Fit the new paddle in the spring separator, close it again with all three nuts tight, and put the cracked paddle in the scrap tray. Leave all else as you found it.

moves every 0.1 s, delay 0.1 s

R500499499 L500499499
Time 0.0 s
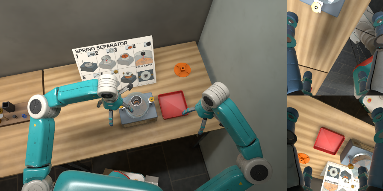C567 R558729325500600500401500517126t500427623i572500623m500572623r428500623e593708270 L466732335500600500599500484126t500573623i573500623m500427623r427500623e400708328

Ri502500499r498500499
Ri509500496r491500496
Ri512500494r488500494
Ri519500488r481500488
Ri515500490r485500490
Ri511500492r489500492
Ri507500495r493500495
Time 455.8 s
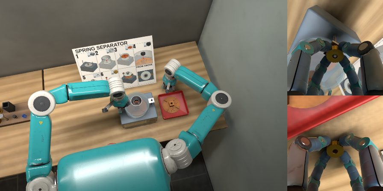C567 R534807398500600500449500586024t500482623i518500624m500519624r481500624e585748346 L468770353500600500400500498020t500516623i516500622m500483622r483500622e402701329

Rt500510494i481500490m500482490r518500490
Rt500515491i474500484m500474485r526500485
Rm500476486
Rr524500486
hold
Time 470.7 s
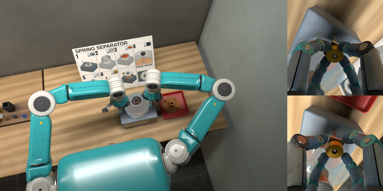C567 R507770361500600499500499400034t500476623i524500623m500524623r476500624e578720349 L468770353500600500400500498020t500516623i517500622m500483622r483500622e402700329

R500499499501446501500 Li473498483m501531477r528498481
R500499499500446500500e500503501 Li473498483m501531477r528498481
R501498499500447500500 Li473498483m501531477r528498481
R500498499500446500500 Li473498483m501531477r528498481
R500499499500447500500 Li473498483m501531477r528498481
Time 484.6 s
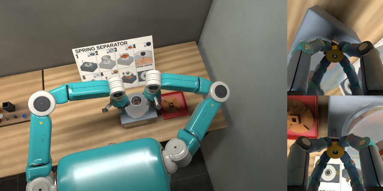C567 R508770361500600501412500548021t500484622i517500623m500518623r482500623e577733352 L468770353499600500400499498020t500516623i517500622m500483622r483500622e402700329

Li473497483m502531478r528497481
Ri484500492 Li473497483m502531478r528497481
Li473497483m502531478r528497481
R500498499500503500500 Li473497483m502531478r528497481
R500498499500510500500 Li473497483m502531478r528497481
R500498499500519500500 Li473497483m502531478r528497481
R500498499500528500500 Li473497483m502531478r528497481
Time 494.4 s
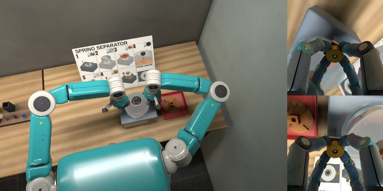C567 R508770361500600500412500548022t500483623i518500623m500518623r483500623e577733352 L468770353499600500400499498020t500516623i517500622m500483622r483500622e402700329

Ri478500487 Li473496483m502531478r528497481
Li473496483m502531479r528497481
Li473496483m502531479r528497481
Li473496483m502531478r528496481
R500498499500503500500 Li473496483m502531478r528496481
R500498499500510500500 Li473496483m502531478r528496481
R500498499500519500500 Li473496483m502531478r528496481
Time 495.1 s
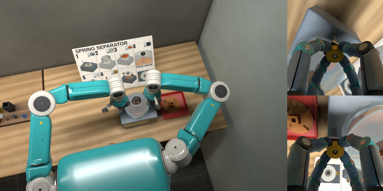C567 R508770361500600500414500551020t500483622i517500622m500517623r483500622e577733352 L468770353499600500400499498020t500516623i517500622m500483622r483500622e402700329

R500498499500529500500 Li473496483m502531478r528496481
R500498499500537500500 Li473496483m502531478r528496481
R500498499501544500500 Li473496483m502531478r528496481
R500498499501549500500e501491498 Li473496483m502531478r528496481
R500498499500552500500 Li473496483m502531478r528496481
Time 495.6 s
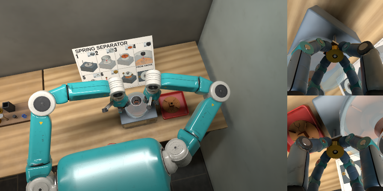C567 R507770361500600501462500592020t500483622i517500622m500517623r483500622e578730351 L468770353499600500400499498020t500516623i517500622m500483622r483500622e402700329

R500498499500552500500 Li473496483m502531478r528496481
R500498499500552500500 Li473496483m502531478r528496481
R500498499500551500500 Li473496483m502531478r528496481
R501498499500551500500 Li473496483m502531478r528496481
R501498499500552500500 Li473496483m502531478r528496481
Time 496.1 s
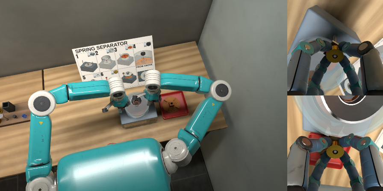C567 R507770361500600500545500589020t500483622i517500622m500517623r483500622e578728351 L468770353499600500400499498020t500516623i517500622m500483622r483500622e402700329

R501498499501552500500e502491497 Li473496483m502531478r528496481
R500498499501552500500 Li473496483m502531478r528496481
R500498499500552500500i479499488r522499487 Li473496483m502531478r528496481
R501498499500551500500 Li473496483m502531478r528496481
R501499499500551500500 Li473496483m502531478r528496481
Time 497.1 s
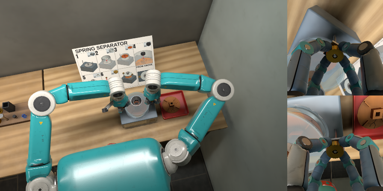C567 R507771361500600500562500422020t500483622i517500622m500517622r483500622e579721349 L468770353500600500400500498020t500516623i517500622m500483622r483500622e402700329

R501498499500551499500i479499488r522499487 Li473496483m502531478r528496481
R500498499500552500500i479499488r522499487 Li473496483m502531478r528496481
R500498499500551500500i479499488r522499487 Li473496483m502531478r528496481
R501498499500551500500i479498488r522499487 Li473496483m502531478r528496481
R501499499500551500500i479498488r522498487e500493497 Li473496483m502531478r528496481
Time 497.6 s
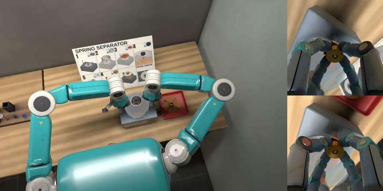C567 R507771361500600500472500404020t500483622i517500622m500517622r483500622e579719348 L468770353499600500400499498020t500516623i517500622m500483622r483500622e402700329

R500499499500551500500i479498488r522498487 Li473496483m502531478r528496481
R500499499500551500500i479498488r522498487 Li473496483m502531478r528496481
R500499499500548500500i479498488r522498487 Li473496483m502531478r528496481
R500499499500539500500i479498488r522498487 Li473496483m502531478r528496481
R500499499500528500500i479498488r522498487 Li473496483m502531478r528496481
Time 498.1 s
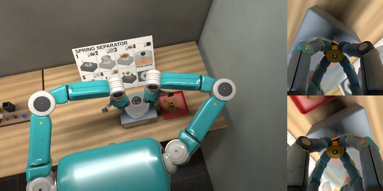C567 R507771361500600500410500456020t500483622i517500622m500517622r483500622e579717348 L468770353499600500400499498020t500516623i517500622m500483622r483500622e402701329

R500499499500514500500i479498488r522498487 Li473496483m502531478r528496481
Ri479498488r522498487 Li473496483m502531478r528496481
Ri479498488r522498487 Li473496483m502531478r528496481
Ri479498488r522498487 Li473496483m502531478r528496481
Ri479498488r522498487 Li473496483m502531478r528496481
Ri479498488r522498487 Li473496483m502531478r528496481
Ri479498488r522498487 Li473496483m502531478r528496481
R500500499i479498488r522498487 Li473496483m502531478r528496481
Ri479498488r522498487 Li473496483m502531478r528496481
Ri479498488r522498487 Li473496483m502531478r528496481
Ri479498488r522498487 Li473496483m502531478r528496481
Rt500514493i482498491m500481490r519498490 Li473496483m502531478r528496481
Rt500506497i492499496m500492496r508499496 Li473496483m502531478r528496481
Rt500499500i501500500m500501500r499500500 Li473496483m502531478r528496481
Rt500498500i502500500m500502500r498500500 Li473496483m502531478r528496481
Rt500497500i503500500m500503500r497500500 Li473496483m502531478r528496481
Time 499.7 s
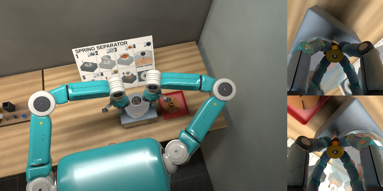C567 R507771361500600500402500480022t500482623i518500622m500518622r482500623e579717347 L468770353500600500400500498020t500516623i517500622m500483622r483500622e402701329

Rt500496500i503500500m500504500r497500500 Li473496483m502531478r528496481
Ri503500500r497500500 Li473496483m502531478r528496481
Ri502500500m500504501 Li473496483m502531478r528496481
Rm500504501 Li473496483m502531478r528496481
Rm500505502 Li473496483m502531478r528496481
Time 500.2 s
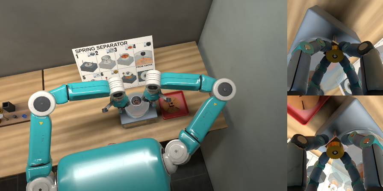C567 R507771361500600500402500480029t500477623i522500622m500520622r478500623e579717347 L468770353499600500400499498020t500516623i517500622m500483622r483500622e402701329

R500499499500499500500 Li473496483m502531478r528496481
R501499499500490500500m500505502 Li473496483m502531478r528496481
R501499499500479500500 Li473496483m502531478r528496481
R500499499500466500500e500502501 Li473496483m502531478r528496481
R500499499500456500500m500504501 Li473496483m502531478r528496481
R500500499500451500500m500503501 Li473496483m502531478r528496481
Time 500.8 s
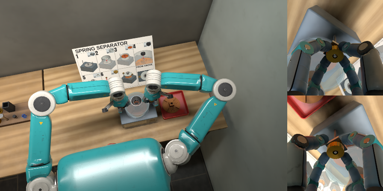C567 R508771361499600500416499446032t500477623i522500622m500523623r478500623e579718348 L468770353500600500400500498020t500516623i517500622m500483622r483500622e402700329

R500500499501450500500 Li473496483m502531478r528496481
R500499498501449500500 Li473496483m502531478r528496481
R501499498500449499500m500501501e499501501 Li473496483m502531478r528496481
R500499499500450499500 Li473496483m502531478r528496481
R500499499500450500500m500498499 Li473496483m502531478r528496481
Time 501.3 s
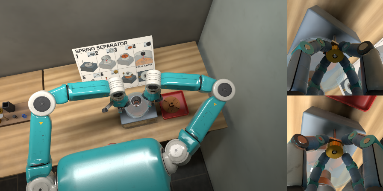C567 R508771361500600499485499401034t500477623i522500622m500525623r478500622e579719348 L468770353499600500400499498020t500516623i517500622m500483622r483500622e402701329

R500499499500451501500m500497499 Li473496483m502531478r528496481
R500499499500451500500r499500500 Li473496483m502531478r528496481
R500499499501450500500 Li473496483m502531478r528496481
R500499499500450500500 Li473496483m502531478r528496481
R500499499500450500500r498500501 Li473496483m502531478r528496481
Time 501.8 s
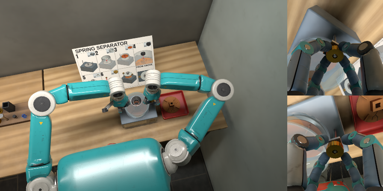C567 R507771361500600500570500428032t500477623i522500622m500523623r478500622e579723349 L468770353500600500400500498020t500516623i517500622m500483622r483500622e402701329

R498499497500449500500r499500501e498503502 Li473496483m502531477r528496481
R500499498500449500500 Li473496483m502531478r528496481
R501499499500449500500r501500500 Li473496483m502531478r528496481
R500499499500450500500 Li473496483m502531478r528496481
R500499499500450500500 Li473496483m502531478r528496481
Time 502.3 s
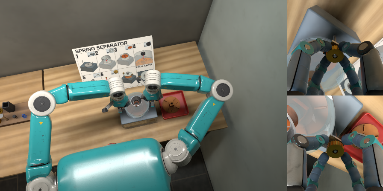C567 R507771361500600500597500523031t500478623i522500622m500523623r477500623e578726350 L468770353500600500400500498020t500516623i517500622m500483622r483500622e402700329

R500499499500450500500e499504501 Li473496483m502531478r528496481
R500499499500450500500 Li473496483m502531478r528496481
R500499499500451500500 Li473496483m502531478r528496481
R500499499500450500500 Li473496483m502531478r528496481
R500498499500449500500 Li473496483m502531478r528496481
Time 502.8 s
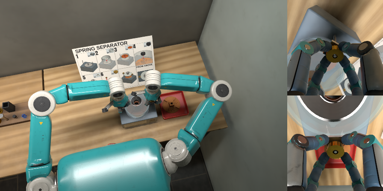C567 R507771361500600500541500591031t500478623i522500622m500523623r478500623e578729351 L468770353500600500400500498020t500516623i517500622m500483622r483500622e402701329

R500498499500451500500e498502501 Li473496483m502531478r528496481
R500498499500457500500r499500500 Li473496483m502531478r528496481
R500499499500466500500t500499500i501500500m500501500 Li473496483m502531478r528496481
R500499499500480500500 Li473496483m502531478r528496481
R500499500501492500500t500499500r499500500 Li473496483m502531478r528496481
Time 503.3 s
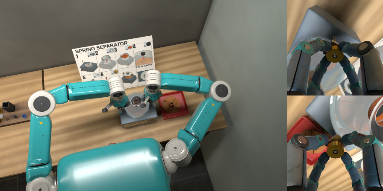C567 R507771361500600500466500594032t500477623i523500622m500523623r477500623e578731351 L468770353499600500400499498020t500516623i517500622m500483622r483500622e402700329

Ri501500500 Li473496483m502531478r528496481
R500498499500500500500 Li473496483m502531478r528496481
Ri501500501 Li473496483m502531478r528496481
Rt500502500i499500501m500499500r502500500 Li473496483m502531478r528496481
Rt500510500i490500500m500490500r511500500 Li473496483m502531478r528496481
Rt500503499i495500498m500495498r506500498 Li473496483m502531478r528496481
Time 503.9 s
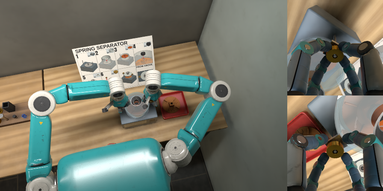C567 R507770361500600500463500593032t500478623i523500623m500523623r477500623e578730352 L468770353500600500400500498020t500516623i517500622m500483622r483500622e402700329

Rt500511495i483500492m500483493r517500492 Li473496483m502531478r528496481
Rt500517490i475500485m500475485r525500484 Li473496483m502531478r528496481
Rt500520488i472500482m500472482r529500481 Li473496483m502531478r528496481
Rt500519489i473500483m500473483r528500482 Li473496483m502531478r528496481
Rt500514493i479500489m500479489r522500488 Li473496483m502531478r528496481
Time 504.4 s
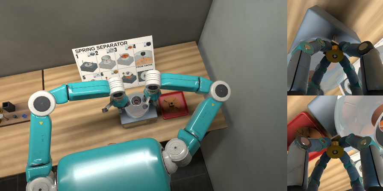C567 R507771361500600500463500593020t500483621i517500621m500517621r483500622e578731352 L468770353499600500400499498020t500516623i517500622m500483622r483500622e402700329

Rt500512494i482500491m500482490r519500490 Li473496483m502531478r528496481
Li473496483m502531478r528496481
Rm500481490 Li473496483m502531478r528496481
Li473496483m502531478r528496481
Li473495483m502531478r528496481
Li473495483m502531478r528496481
Li473495483m502531478r528496481
Li473495483m502531478r528496481
R500497499 Li473495483m502531478r528496481
Li473495483m502531478r528496481
Li473495483m502531478r528496481
Ri481499490r519499490 Li473495483m502531478r528496481
Ri481499490r519499490 Li473495483m502531478r528496481
R500497499500505500500i481499490r519499490 Li473495483m502531478r528496481
R500498498500515500500i482499490r519499490 Li473495483m502531478r528496481
R500498498500524500500 Li473495483m502531478r528496481
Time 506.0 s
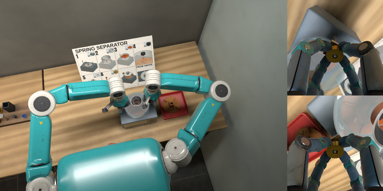C567 R507771361500600500473500596021t500483622i517500622m500517622r483500622e578730351 L468770353499600500400499498020t500516623i517500622m500483622r483500622e402700329

R500498498500528500500i482499490r520499489 Li473495483m502531478r528496481
R500498498500528500500t500514493i480499489m500479488r521499488 Li473495483m502531478r528496481
R500498498500528500500i480499489r521499488 Li473495483m502531478r528496481
R500498498500528500500t500514492i479499488m500478487r522499487 Li473495483m502531478r528496481
R500498499500528500500t500516490i476499485m500475484r525499484 Li473495483m502531478r528495481
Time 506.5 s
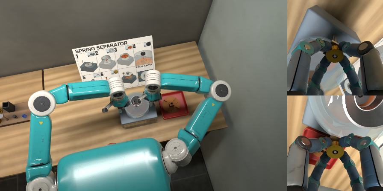C567 R507771361500600500519500598020t500483622i517500622m500517622r483500622e578729351 L468770353499600500400499498020t500516623i517500622m500483622r483500622e402700329

R500497499500528500500t500518489i473499483m500473482r527499482e499494499 Li473495483m502531478r528495481
R500497499500528500500t500517490i475499484m500474484r526499484 Li473495483m502531478r528495481
R500497499500528500500t500512494i482499490m500481490r519499490 Li473495483m502531478r528495481
R501497499500528500500i482499491r519499490 Li473495483m502531478r528495481
R501497499501528500500i482499490r519499489 Li473495483m502531477r528495481
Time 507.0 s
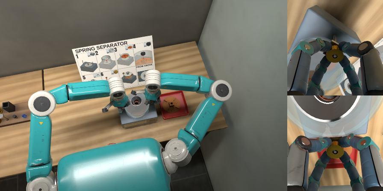C567 R507771361500600500565500576020t500483622i517500622m500517622r483500622e578727351 L468770353499600500400499498020t500516623i517500622m500483622r483500622e402701329

R500497499501529500500i482499490r519499489 Li473495483m502531478r528495482
R500497499500528500500t500513493i481499489r519499489 Li473495483m502531478r528495482
R500497499500528500500i481499489r519499489 Li473495483m502531478r528495481
R500497499500528500500i481498489r519498489 Li473495483m502531478r528495481
R500497499500528500500i482498490r519498489e501492498 Li473495483m502531478r528495482
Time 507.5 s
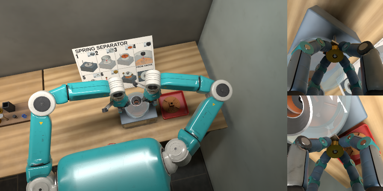C567 R507771361500600500596500527021t500483622i517500622m500517622r483500622e578726350 L468770353500600500400500498020t500516623i517500622m500483622r483500622e402701329

R500497499500528500500i482498490r519498489 Li473495483m502531478r528495482
R500498499500528500500i482498490r519498489 Li473495483m502531478r528495482
R500498499500528500500i482498490r519498490 Li473495483m502531477r528495481
R500497499500528500500i482498490r519498490 Li473495483m502531477r528495481
R500497498500528500500i482498490m499481489r519498490 Li473495483m502531478r528495481
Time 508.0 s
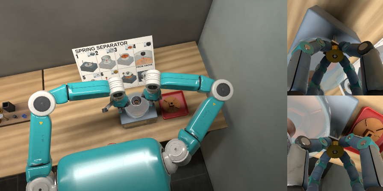C567 R507771361500600499597500476021t500483622i517500622m500517622r483500622e578723350 L468770353499600500400499498020t500516623i517500622m500483622r483500622e402700329

R500497498500528500500i482498490m499481489r519498489 Li473495483m502531478r528495482
R500497498500528500500i482498490m499481489r519498489 Li473495483m502531478r528495482
R500497498500528500500i481498490m499481489r519498490 Li473495483m502531478r528495482
R500497498500528500500t500515491i479498487m499478487r522498487 Li473495483m502531478r528495482
R500497498500528500500t500517490i476498485m499475485r525498485 Li473495483m502531478r528495482
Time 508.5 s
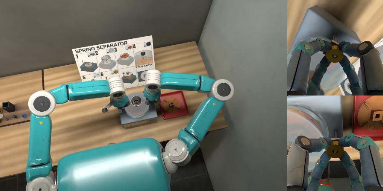C567 R507771361500600499575500434021t500483622i517500622m500517622r483500622e579723349 L468770353499600500400499498020t500516623i517500622m500483622r483500622e402700329

R500497498500524499500t500519488i473498482m499473482r527498482 Li473495483m502531478r528495482
R500497498500513499500i474498482m499473482r527498482 Li473495483m502531478r528495482
Ri474498483r527498483 Li473495483m502531478r528495482
Ri474498483r527498483 Li473495483m502531478r528495482
Ri474498483m499473482r527498483 Li473495483m502531478r528495482
Ri474498483m499473482r527498483 Li473495483m502531478r528495482
Ri474498483m499473482r527498483 L500499499500503500500i473495483m502531478r528495482
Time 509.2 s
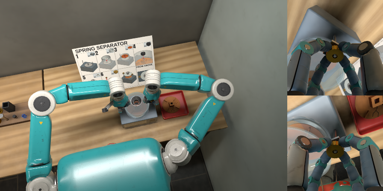C567 R507771361500600499554499416020t500483622i517500622m500517622r483500622e578722349 L468770353499600500400499498020t500516623i517500622m500483622r483500622e402700329

Ri474498483m499473482r527498483 L500499499500510500500i473495483m502531478r528495482
Ri474498483m499473482r527498483 L500499499500516500500i473495483m502531478r528495482
Ri474498483m499473482r527498483 L500498499500518500500i473495483m502531478r527495482
Ri474498483m499473482r527498483 L500498499500519500500t501480488i472495483m502531478r527495482
Ri474498483m499473482r527498483 L500499499501519500500t501480488i472495483m502531478r527495482
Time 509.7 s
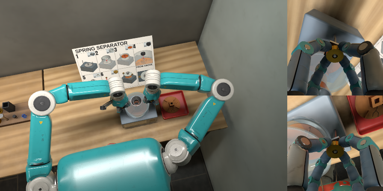C567 R507771361500600500554499416020t500483622i517500622m500517622r483500622e578722349 L468770353499600500402499517020t500516623i517500622m500483622r483500622e401702330

Ri474498483m499473482r527498483 L500499499501519500500t501480488i472495483m502531478r527495482
Ri474497483m499473482r527497483 L500499499500519500500t501480488i472495483m502531478r527495482
Ri474497483m499473482r527497483 L500499499500518500500t501480488i472495483m502531478r527495482
Ri474497483m499473482r527497483 L500499498500518500500t501480488i472495483m502531478r527495482
Ri474497483m499473482r527497483 L500499498500519499500t501480488i472495482m502531478r527495482
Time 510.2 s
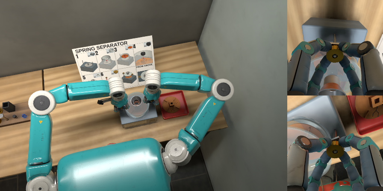C567 R507771361500600500554499416020t500483622i517500622m500517622r483500622e578722349 L468770353499600501415499553020t500516623i517500622m500483622r483500622e400704331

Ri474497483m499473482r527497483 L500499498500519499500i472495483m502531478r528495482
Ri474497483m499473482r527497483 L500499498500518500500t501480488i472495483m502531478r528495482
Ri474497483m499473482r527497483 L500499499500518500500i472495483m502531478r528495482
Ri474497483m499473482r527497483 L500499499500519500500i472495483m502531478r528495482
Ri474497483m499473482r527497482 L500499498500519500500t501480488i472495482m502531478r528495482
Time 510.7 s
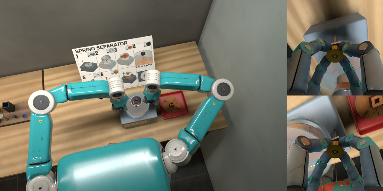C567 R507771361500600500555499416020t500483622i517500622m500517622r483500622e578722349 L468770353500600500439500579020t500516623i517500622m500483622r483500622e399707332

Ri474497483m499473482r527497483 L500499498500518500500t501480488i472495482m502531478r528495482
Ri474497483m499473482r527497483 L500499498500519500500t501480488i472495482m502531478r528495482
Ri474497483m499473482r527497483 L500498499500519500500t501480488i472495482m502531478r528495482
Ri474497483m499473482r527497482 L500498499500519500500t501480488i472495482m502531478r528495482
Ri474497483m499473482r527497482 L499498499500516500500t501480488i472495482m502531478r528495482
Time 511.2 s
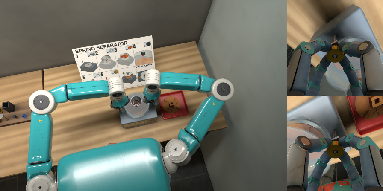C567 R507771361500600499555499416020t500483622i517500622m500517622r483500622e578722349 L468770353500600500470500595020t500516623i517500622m500483622r483500622e399709333

Ri474497483m499473482r527497482 Lt501480488i472495482m502531478r528495482
Ri474497483m499473482r527497482 Lt501480488i472495482m502531478r528495481
Ri474497483m499473482r527497482 L499498499501500500500t501480488i472495482m502531478r528495481
Ri474497483m499473482r527497482 Lt501480488i472495482m502531478r528495481
Ri474497483m499473482r527497482 Lt501480488i472495482m502531478r528495481
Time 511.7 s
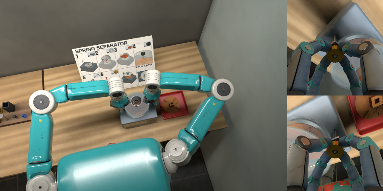C567 R507771361500600499555499416020t500483622i517500622m500517622r483500622e578722349 L468770353500600500480500598020t500516623i517500622m500483622r483500622e399709333

R501497498500502500500i474497483m499473482r527497482 Lt501480488i472495482m502531478r528495481
R501497498500507500500i474497483m499473482r527497482 Lt501480488i472495482m502531478r528495481
R500497498500512500500i474497483r527497482 Lt501480488i472495482m502531478r528495481
R500497498500514500500i474497483r527497482 Li472495482m502531478r528495481
R500497498500514500500i474497483m499474482r527497482 Li472495482m502531478r528495481
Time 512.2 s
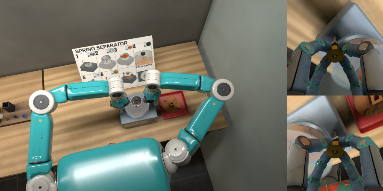C567 R507771361500600499546499411020t500483622i517500622m500517622r483500622e578722349 L468770353500600501481499598020t500516623i516500622m500483622r483500622e399709333

R500497498500514500500i474497483r527497482 Li472495482m502531478r528495481
R500497498500514500500i474496483r527497482e500494498 Li472495482m502531478r528495481
R500497498500514500500i474496483r527496482 Li472495482m502531478r528495481
R500497498500514500500i474496483r527496482 Li472495482m502531478r528495482
R500497498500514500500i474496483r527496482 Li472495482m502531478r528495481
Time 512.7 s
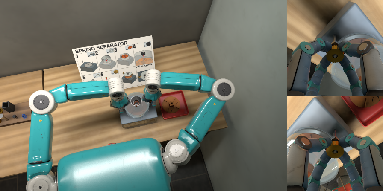C567 R507771361500600499521499402020t500483622i517500622m500516622r483500622e579720349 L468770353500600501481499598020t500516623i516500622m500483622r483500622e399709333

R500497498500514500500i474496483r527496482 Li472495482m502531478r528495482
R500497498500514500500i474496483m499474483r527496482 Li472495482m502531478r528495482
R500497498500514500500t500519488i474496483m499474483r527496482 Li472495482m502531478r528495482
R500497498500514500500i474496483m499474483r527496482 Li472495482m502531478r528495482
R500497499500514500500i474496483m499474483r527496482 Li472495481m502531478r528495481
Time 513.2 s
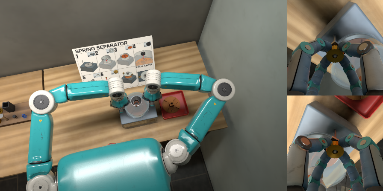C567 R507771361499600499495499400020t500483622i517500622m500517622r483500622e579720348 L468770353500600501481499598020t500516623i516500622m500483622r483500622e399709333

R500497499500514499500i474496483m499474483r527496482 Li472495481m502531478r528495481
R500497498501514499500i474496483m499474483r527496482 Li472495481m502531478r528495481
R500497498501514500500i474496483m499474483r527496482 Li472495482m502531478r528495481
R501497498500514500500i474496483m499474483r527496482 Li472495482m502531478r528495481
R501497498500514500500i474496483m499474483r527496482 Li472495482m502531478r528495481
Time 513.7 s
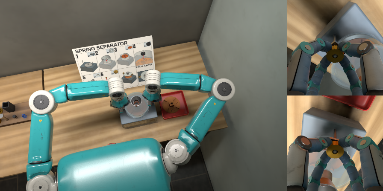C567 R507771361500600500467500405020t500483622i517500622m500517622r483500622e579719348 L468770353500600501480499598020t500516623i516500622m500483622r483500622e399709333

R501497498500514500500i474496483m499474483r527496482 Li472495482m502531478r528495481
R501497498500514500500i474496483m499474483r527496482 Li472495482m502531478r528495481
R501497499500514500500i474496484m499474483r527496482 Li472495482m502531478r528495481
R501497499500514500500i475496484m499474483r527496482 Li472495482m502531478r528495481
R501497499500512500500t500519488i474496483m499474483r527496482 Li472495482m502531478r528495481
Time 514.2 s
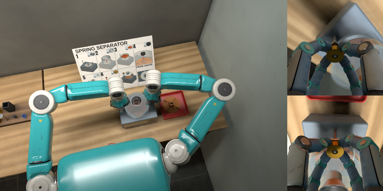C567 R507771361499600500444500417020t500483621i517500622m500517622r483500622e579718348 L468770353500600501480499598020t500516623i516500622m500483622r483500622e399709333

Ri474496483m499474483r527496482 Li472495482m502531478r528495481
Ri474496484m499474483r527496482 Li472495482m502531478r528495481
Ri475496484m499474483r527496482 Li472495482m502531478r528495481
Ri475496484m499474483r527496482 Li472495482m502531478r528495481
Ri474496484m499474483r527496482 L500499499500502500500i472495482m502531478r528495481
Ri474496484m499474483r527496482 L500499499500507500500i472495482m502531478r528495481
